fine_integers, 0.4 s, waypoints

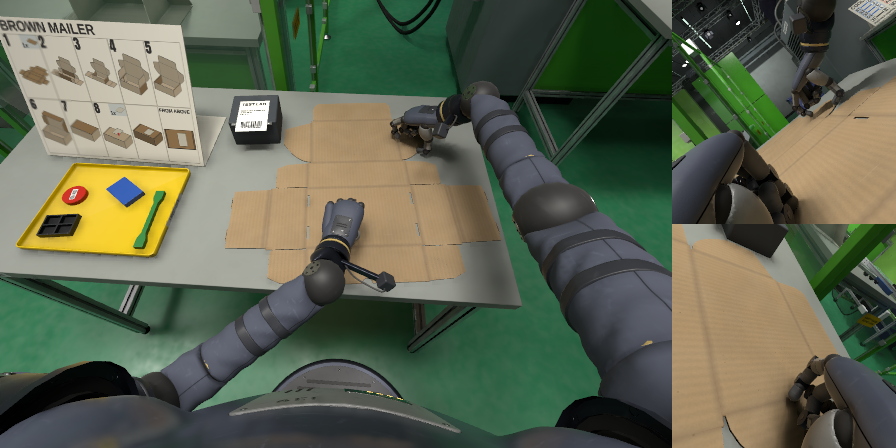R 729 -149 805, 6 6 -100, 61 79 9, 36, tips 15 12 111, 15 81 112, 6 43 74, -10 40 66, -21 39 60. L 483 -16 812, 57 -11 -81, -80 16 -58, 0, tips 21 -44 80, 17 -47 124, 6 -44 74, -10 -40 66, -22 -39 59. Camera 116 4 1375, 53 3 -85, 6 -100 0
72926,-14856,80480,10118,29388,1234,3550,1478,1165,11120,1524,8093,11164,609,4338,7444,-985,4043,6620,-2138,3900,5966,48326,-1648,81157,-16973,20630,-6636,0,2142,-4409,8048,1732,-4699,12414,625,-4354,7443,-972,-3992,6606,-2246,-3890,5948

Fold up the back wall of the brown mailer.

73158,-14627,80674,10121,29382,1301,3252,1583,1463,11021,1528,8088,11170,608,4339,7455,-987,4046,6636,-2142,3890,5941,48324,-1637,80405,-17027,20709,-6496,0,2225,-4496,8040,1806,-4038,12170,623,-4341,7432,-974,-3993,6597,-2245,-3890,5982
